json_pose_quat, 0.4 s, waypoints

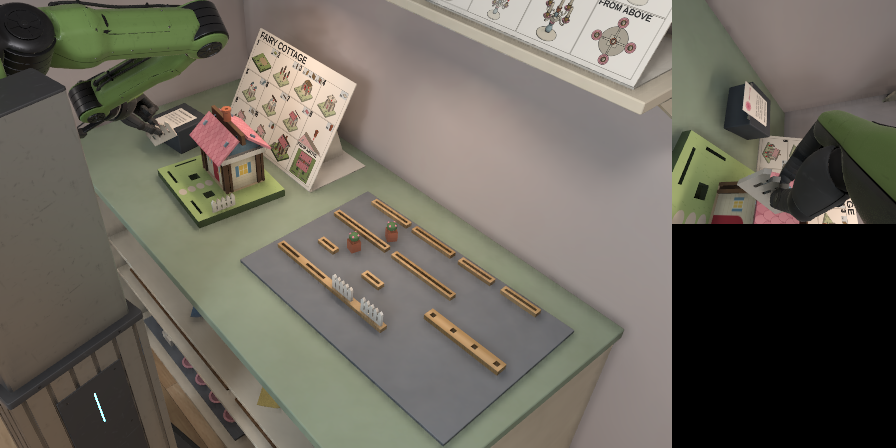R 222 -488 1024, -33 -54 -77, 78 -62 10, 0, tips 15 39 124, 16 55 125, 7 45 63, -10 43 55. Base. Camera -959 277 1859, 49 -59 -64, -77 -64 1
{"arm": {"position": [0.222, -0.488, 1.024], "rotation": [0.186, 0.856, 0.393, -0.281], "gripper": 0.000, "thumb": [0.015, 0.039, 0.124], "index": [0.016, 0.055, 0.125], "middle": [0.007, 0.045, 0.063], "ring": [-0.010, 0.043, 0.055]}, "base": [0.000, 0.000, 0.000]}

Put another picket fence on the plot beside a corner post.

{"arm": {"position": [0.287, -0.584, 0.994], "rotation": [0.221, 0.808, 0.473, -0.272], "gripper": 0.001, "thumb": [0.016, 0.051, 0.120], "index": [0.018, 0.044, 0.121]}}
